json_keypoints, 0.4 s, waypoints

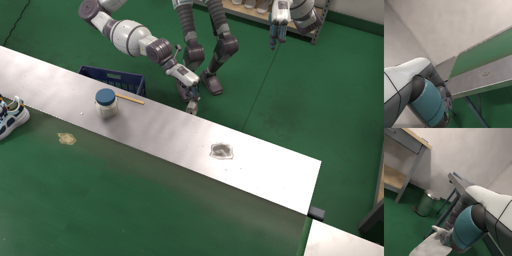R 682 -336 744, 34 15 -93, 84 40 37, 0, tips 21 36 153, 27 56 152, 9 56 79. L 760 -60 1027, 36 -16 -92, -85 36 -39, 0, tips 30 -54 100, 26 -60 154, 8 -54 93. Camera 1678 -797 1997, -55 25 -80, 37 93 4
{"right": {"points": [641.8, -353.8, 855.0, 674.0, -339.5, 739.8, 690.8, -331.5, 747.3], "thumb": [20.8, 35.7, 153.0], "index": [26.7, 55.6, 152.2], "middle": [8.9, 55.8, 78.9]}, "left": {"points": [717.2, -40.6, 1137.9, 751.5, -56.4, 1023.6, 768.4, -63.6, 1031.4], "thumb": [29.9, -54.1, 100.0], "index": [26.2, -59.5, 153.6], "middle": [8.4, -54.0, 93.3]}}

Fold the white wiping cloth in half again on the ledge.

{"right": {"points": [641.9, -354.2, 888.8, 674.1, -339.6, 773.7, 690.8, -331.4, 781.1], "thumb": [22.3, 46.8, 150.2], "index": [27.5, 50.5, 150.1], "middle": [8.9, 55.8, 78.8]}, "left": {"points": [717.2, -40.7, 1138.1, 751.5, -56.4, 1023.8, 768.4, -63.6, 1031.6], "thumb": [30.2, -54.9, 100.4], "index": [26.2, -59.0, 153.4], "middle": [9.2, -54.8, 93.1]}}
